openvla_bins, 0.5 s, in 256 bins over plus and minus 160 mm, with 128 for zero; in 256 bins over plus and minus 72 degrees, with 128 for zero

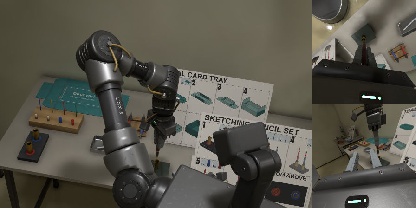R 78 216 1341, -72 -50 49, 69 -41 59, 34. L 10 136 1473, -8 76 65, -55 -58 60, 13. Base. Camera 1950, 9 -76 -65

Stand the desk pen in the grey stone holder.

128 128 128 128 128 128 79 128 140 137 128 129 127 22 128 128 128
